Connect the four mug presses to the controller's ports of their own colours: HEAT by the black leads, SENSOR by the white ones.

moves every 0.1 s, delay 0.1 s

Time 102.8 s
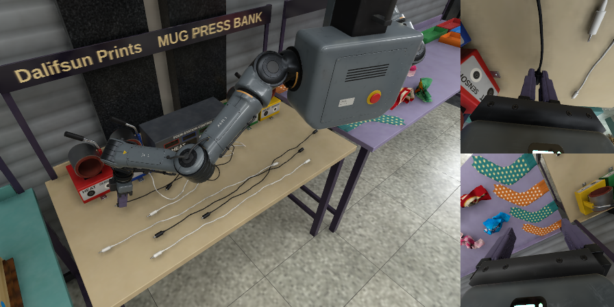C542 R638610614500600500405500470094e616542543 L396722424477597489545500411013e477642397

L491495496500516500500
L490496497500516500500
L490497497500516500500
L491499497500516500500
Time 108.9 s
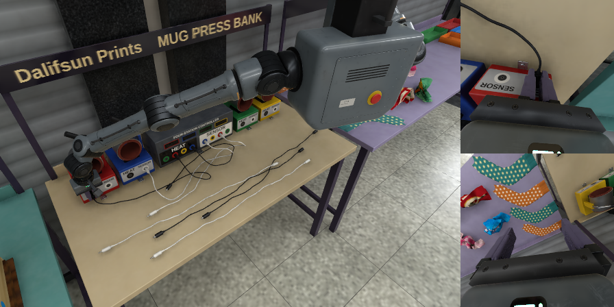C542 R639611614500600500405500470094e616542543 L365723434486597518421500438013e448624435

L493497510
L493497511
L492497512
hold
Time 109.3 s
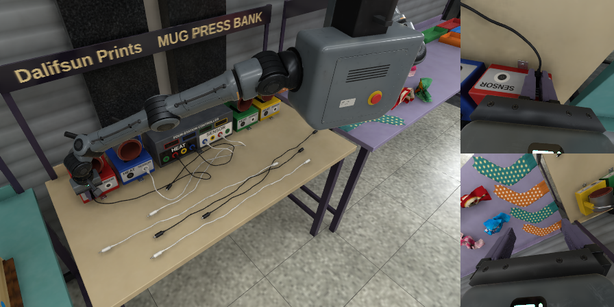C542 R639611614500600500405500470094e616542543 L365723434486598517421500438013e448625436

hold
hold
hold
L495498508
L497499505
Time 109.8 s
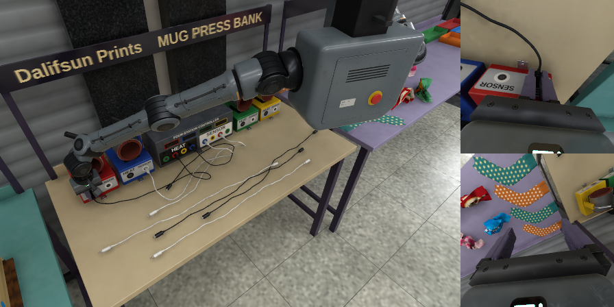C542 R639611614500600500405500470094e616542543 L365723434486598517421500438013e448625437

L499500503
L500501501
L501501500
L501501499
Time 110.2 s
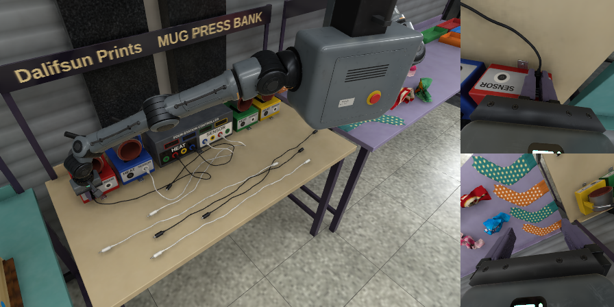C542 R639610614500600500405500470094e616542543 L365723434485597520421500439013e448624434

hold
hold
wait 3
L501500499499500500515
L501500500499500500513
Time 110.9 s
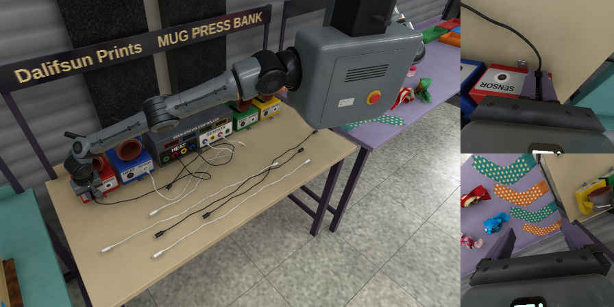C542 R638610614500600500405500470094e616542543 L365723434484597520421500439013e448625433

hold
L501500500500500499500
hold
hold
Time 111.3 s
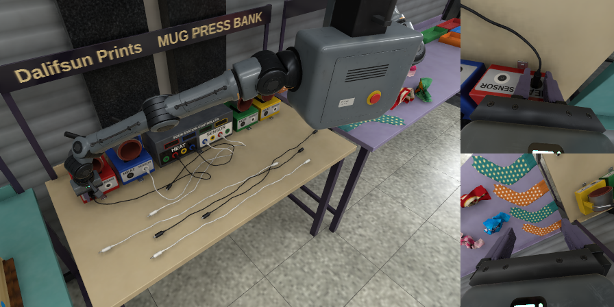C542 R638610614500600500405500470094e616542543 L365724434484597520421500439028e448624433

hold
hold
hold
hold
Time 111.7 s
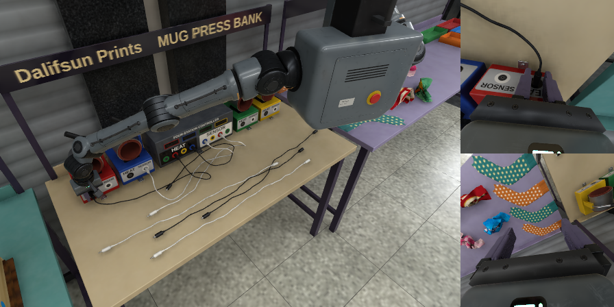C542 R638610614500600500405500470094e616542543 L365724434485597520421500439026e448625433

hold
L502497497500499500500e499491490
L504492497
L504488498e500488485
L504488499500499500500
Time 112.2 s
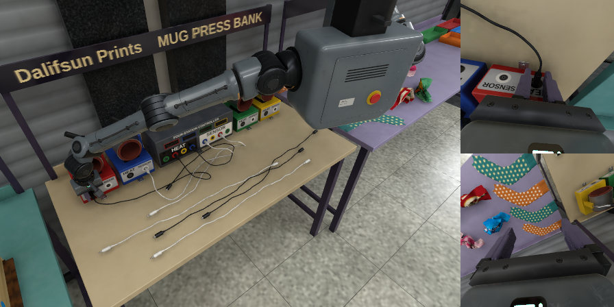C542 R638610614500600500405500470094e616542543 L366722433485597520422500438026e448621430

L505489499
L505489499
L507493502501499500500
L508494502501498500500
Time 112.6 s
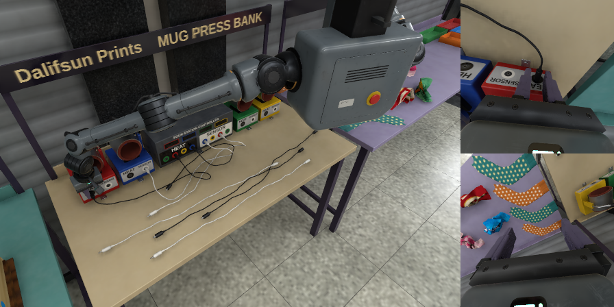C542 R638610614500600500405500470094e617543543 L368717433484597519422500437026e449619425

L508493501500498500500
L507492501500498500500
L506491501501497500500
L507492501501497500500
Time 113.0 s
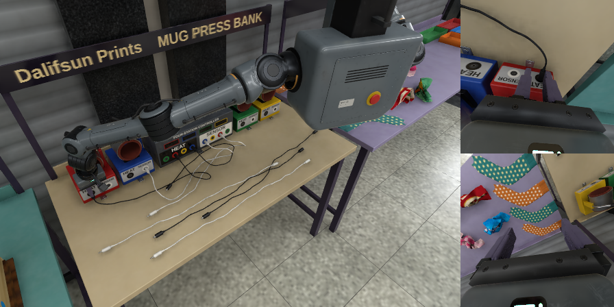C542 R638610614500600500405500470094e617543543 L371714433484597518424500435026e452620416

L507494500
L505495500500498500500
L502497500
hold
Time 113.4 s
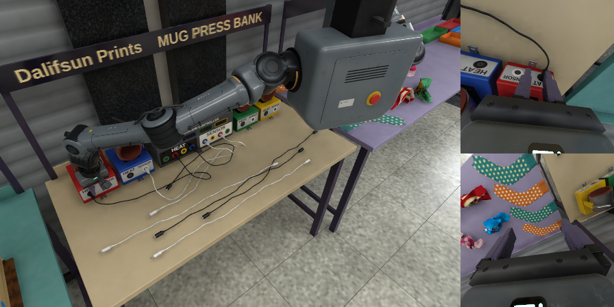C542 R638610614500600500405500470094e617543543 L374711433483597518426500432026e455620409

hold
hold
Le502509503
L499499500e504518505
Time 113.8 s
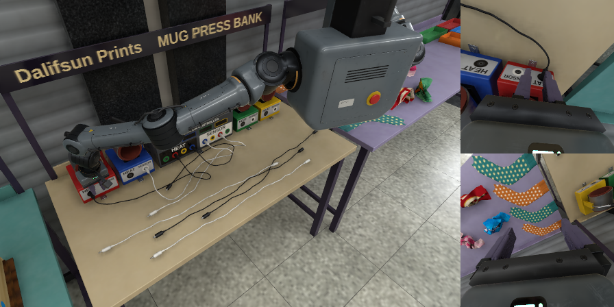C542 R638610614500600500405500470094e617543543 L374711433483597518427500432026e456620409

Le504521506
Le505521507
Le505519509
Le505518509
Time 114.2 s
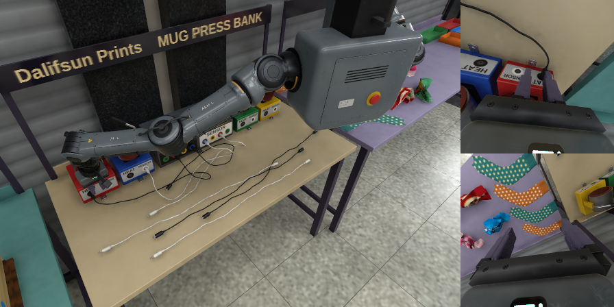C542 R638610614500600500405500470094e617543543 L374711433483597518427500432026e457629412

Le505518509
L500501500e505518510
Le506518511
Le506518512
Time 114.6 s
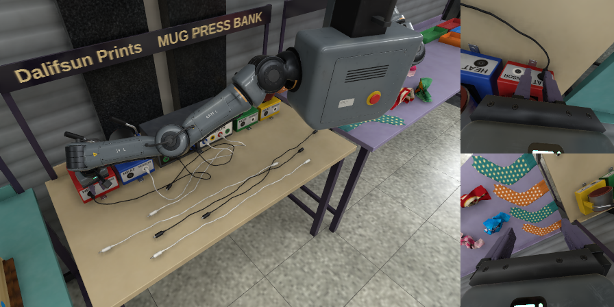C542 R638610614500600500405500470094e617542543 L374711433483597518427500432026e459637416

Le506519513
Le507519515
Le507519517
Le508519519
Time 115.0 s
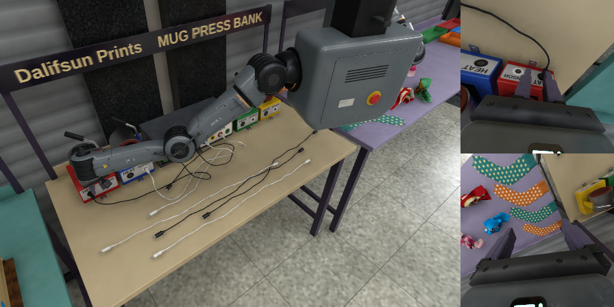C542 R638610614500600500405500470094e616542543 L374711433483597519427500432026e462645422

Le508519520
Le508517521
Le509516522
L500500500e508514520
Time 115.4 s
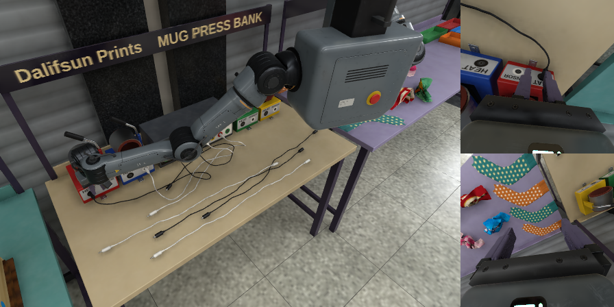C542 R638610614500600500405500470094e616542543 L374711433483597519427500432026e465653431

hold
hold
hold
L500500500
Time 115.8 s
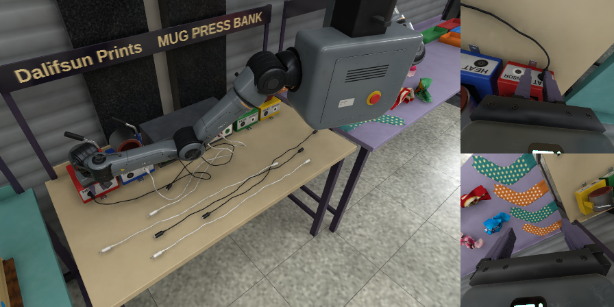C542 R638610614500600500405500470094e616542543 L374711433483597518427500432026e467656436

hold
L501500500
L503500501500497500500
L507500502500494500500
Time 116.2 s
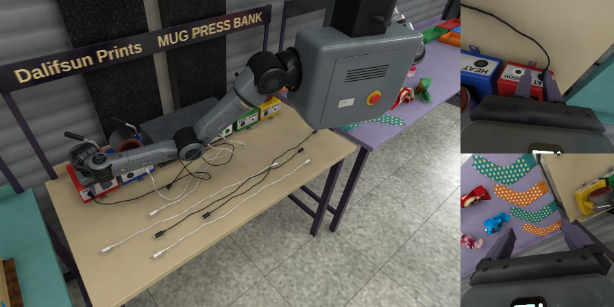C542 R638610614500600500405500470094e616542543 L374711433483597518427500432026e467656436

L511499503500490500500
L514500504500487500500
L517500505500485500500
L518499505500483500500
